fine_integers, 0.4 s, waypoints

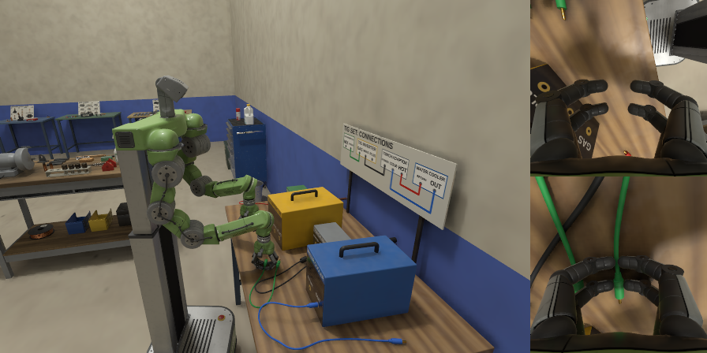R 436 -116 1, 0 0 -100, -99 16 0, 2, tips 18 -11 131, 18 7 132, -18 14 130, -18 -15 131. L 359 54 101, 0 0 -100, -99 14 0, 27, tips 19 22 131, 18 -22 130, -18 -22 130, -18 22 130. Base. Camera 507 -1250 877, -5 94 -35, 100 4 -2
43641,-11607,51,20409,-23880,-38,225,1835,-1128,13142,1842,696,13174,-1842,1404,13035,-1842,-1482,13053,35906,5402,10063,20570,-23741,-2,2741,1858,2180,13094,1842,-2161,13027,-1842,-2178,13033,-1842,2152,13031,0,0,0

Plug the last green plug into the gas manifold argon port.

43654,-11608,45,20409,-23878,-37,0,1837,342,12058,1842,-1536,11480,-1842,-700,11731,-1842,614,11754,35917,5403,10056,20568,-23740,-3,2739,1856,2176,13093,1842,-2170,13048,-1842,-2182,13053,-1842,2161,13052,8,-19,0
